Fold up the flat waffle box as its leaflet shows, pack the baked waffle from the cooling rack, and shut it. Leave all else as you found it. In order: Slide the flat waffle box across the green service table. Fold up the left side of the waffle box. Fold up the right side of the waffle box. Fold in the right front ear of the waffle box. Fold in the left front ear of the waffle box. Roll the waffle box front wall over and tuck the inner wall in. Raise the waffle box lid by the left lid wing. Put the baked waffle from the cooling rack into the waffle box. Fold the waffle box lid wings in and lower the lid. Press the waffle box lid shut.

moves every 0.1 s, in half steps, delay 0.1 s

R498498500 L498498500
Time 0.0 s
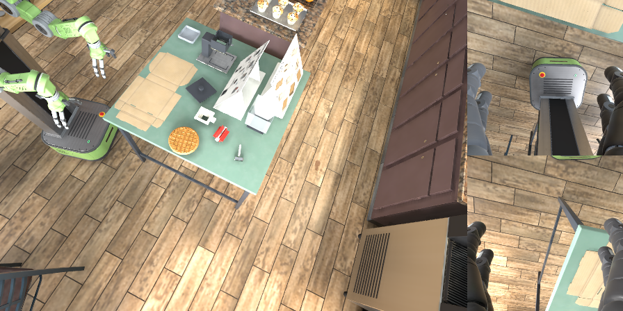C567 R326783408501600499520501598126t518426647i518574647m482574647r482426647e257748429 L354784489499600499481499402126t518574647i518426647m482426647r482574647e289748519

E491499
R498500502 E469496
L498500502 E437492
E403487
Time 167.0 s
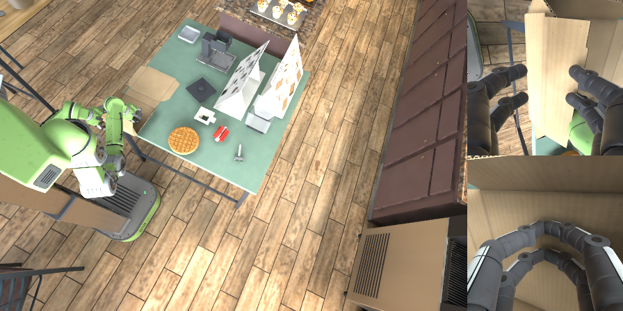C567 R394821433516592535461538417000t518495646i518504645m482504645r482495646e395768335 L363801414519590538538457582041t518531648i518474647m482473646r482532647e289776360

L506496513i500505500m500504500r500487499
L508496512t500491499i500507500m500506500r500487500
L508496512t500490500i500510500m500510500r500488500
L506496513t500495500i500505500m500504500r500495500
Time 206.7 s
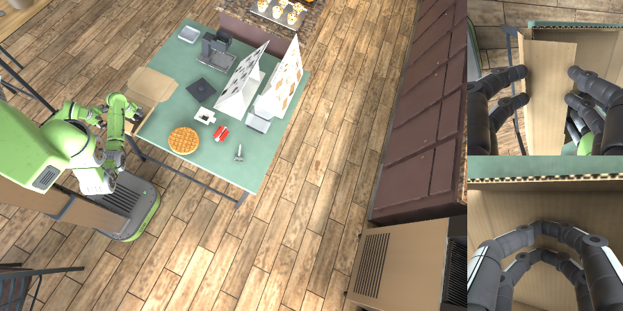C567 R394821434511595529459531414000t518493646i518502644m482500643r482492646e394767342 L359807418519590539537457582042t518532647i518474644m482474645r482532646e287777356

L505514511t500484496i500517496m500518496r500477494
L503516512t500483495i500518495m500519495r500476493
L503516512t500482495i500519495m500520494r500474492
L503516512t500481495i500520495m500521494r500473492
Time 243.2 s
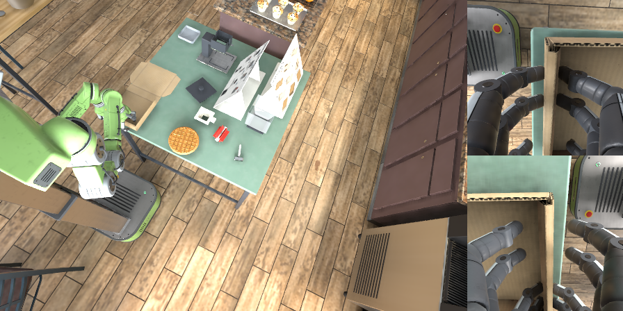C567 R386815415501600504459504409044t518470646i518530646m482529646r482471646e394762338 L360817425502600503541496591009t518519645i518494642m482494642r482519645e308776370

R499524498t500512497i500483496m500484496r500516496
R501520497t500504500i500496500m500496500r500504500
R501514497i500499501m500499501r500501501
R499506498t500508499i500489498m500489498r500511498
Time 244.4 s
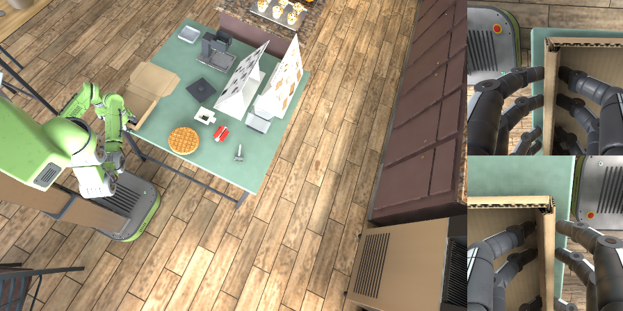C567 R386820415501600504459504409017t518484647i518517647m482516647r482483647e394764337 L360817425502600503541496591009t518519645i518494642m482494642r482519645e308776370

Rt500501500i500495500m500495500r500505500
R498502496i500500499m500500499r500503500
Rt500511495i500485494m500485494r500514494
Rt500522489i500472485m500472485r500528485 Li500525484
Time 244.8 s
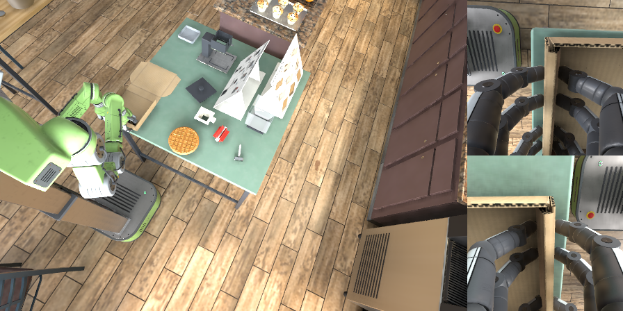C567 R386820415501600504459504409014t518485647i518515646m482515647r482485647e394764337 L360818425502600503541496591009t518519645i518494642m482494642r482519644e308776370

Rt500529485i500463478m500463478r500537477
Rt500526486r500535479
Ri500466480 Li500523486m500521488
hold
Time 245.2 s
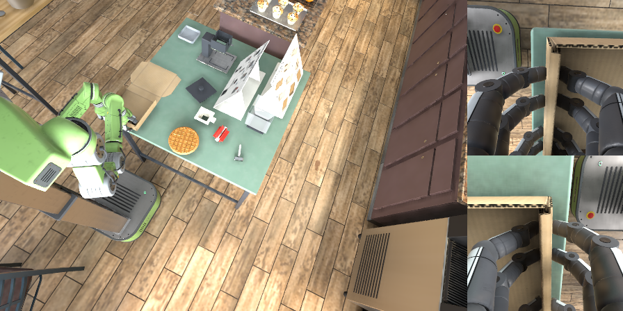C567 R386820415501600504459504409007t518489645i518512645m482512645r482488645e394764337 L360817425502600503541496591006t518518644i518496641m482496641r482518644e308776370

Rm500467480
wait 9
R499502498 L499502498
R499504498 L499504498
R497504499 L499504498i500522487
R499504498 L501506497
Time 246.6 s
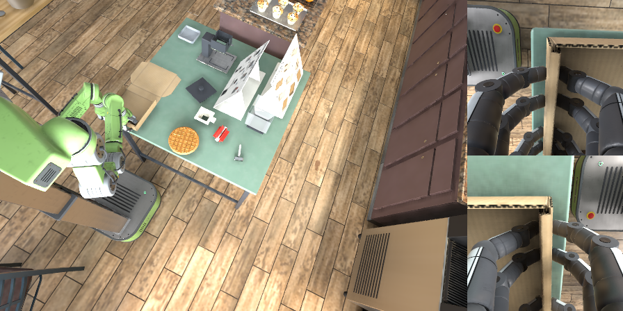C567 R386821415501600504459505409007t518489645i518512645m482512645r482489645e394764337 L360818425502600503541496591006t518518644i518496641m482496641r482518644e308776370

R499506498 L501506497
L499508498
R499508498 L500510500
R499510498499500503500 L502512499
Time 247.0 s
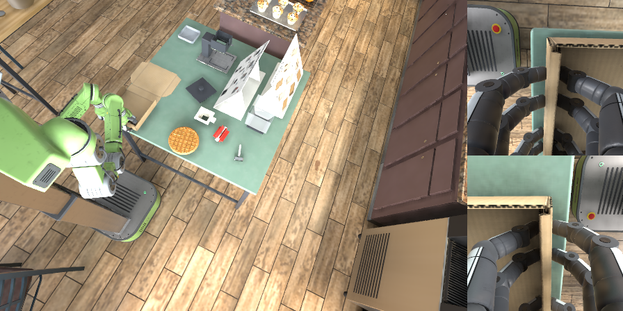C567 R386821415502600505459505409007t518489645i518512645m482512645r482489645e394764337 L360819425503600504541495591006t518518644i518496641m482496641r482518644e308777370

R499512498 L501514497
R499514498 L502516499
R499516498 L502520499499502503500t500481490i500521488m500520490
Lt500482492i500522488m500522488r500473487
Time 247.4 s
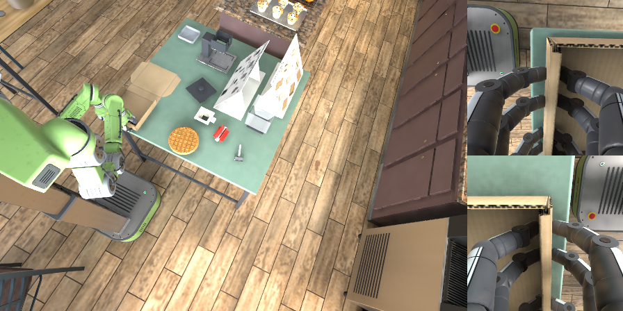C567 R386821415502600505459506409007t518489645i518512645m482512645r482489645e394765337 L360819425503600505541495591006t518518644i518496640m482496640r482517644e308777370

R499518498 L502520499
hold
L502520499496500502500
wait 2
R501514497 L502516499
R501510497 L503510501
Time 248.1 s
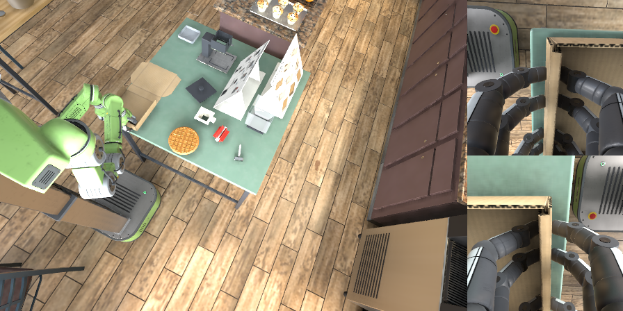C567 R386821415502600506459506409007t518489645i518512645m482511645r482489645e394765337 L360819425503600505541494591005t518518644i518496640m482496640r482517644e308777370

R501506497499500503500 L502508499498500501500
R500504496503500501500 L502504499502500499500
R500502496506500499500 L502504499505500497500
R500502496510500497500 L501502497510500497500
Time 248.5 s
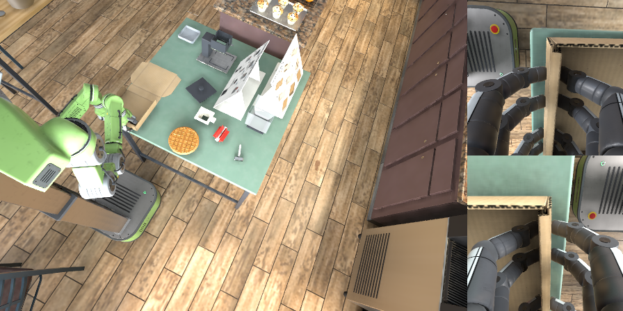C567 R386821415502600507459507409006t518489645i518512645m482511645r482489645e395765335 L360819425503600506541493591005t518518644i518496640m482496641r482517644e307777369

R498500496512500497500 L499502498513500496500
R498500496513500494500 L499504498513500494500
R498500496514500493500 L499502498513500494500
R498498496515498495500i500469482m500470482 L499502498513500496500t500480491i500519489r500472486
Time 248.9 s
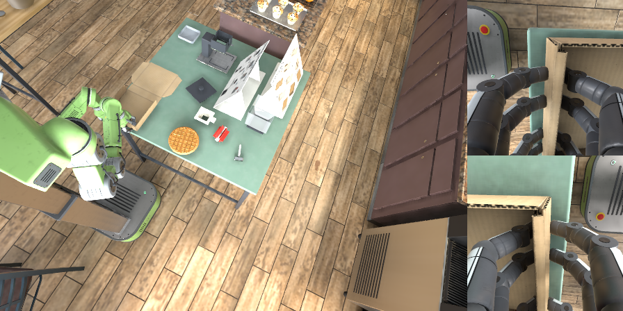C567 R386821415505599514459515410006t518489645i518511644m482510644r482488645e395766331 L360819425506599513541485590005t518518645i518498640m482497640r482518644e304778366

R499498498513498496500 L499502498515500495500
R499498498513500496500t500525486r500535478 L499502498514500493500
R496498497514500493500 L499504498513500494500
R496498497513500494500 L499502498513498494500
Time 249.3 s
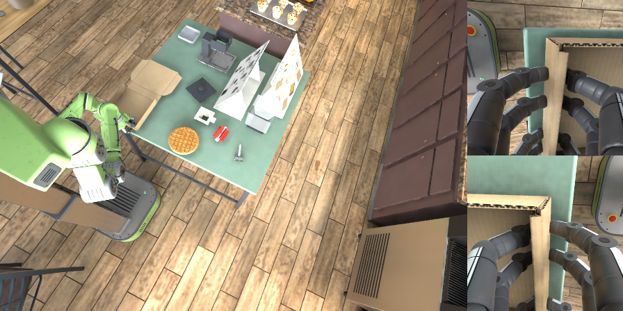C567 R386821415509597523460525412006t518489645i518510644m482509644r482488646e396767326 L360819425511597523541475588005t518518645i518498640m482497640r482518644e299778361

R496498497510498497500 L499502498
R497498499
L500502500
hold
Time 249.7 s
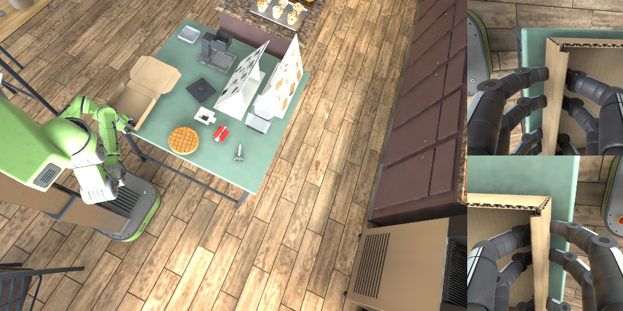C567 R386821415512595529461532413006t519489645i518510644m482509644r482488646e396768323 L360819425513595528539469586005t518518645i518498640m482497640r482518644e296778359

hold
hold
hold
hold
hold
Ri500470483m500471483r500535477
hold
Lt500480490m500520489r500472485
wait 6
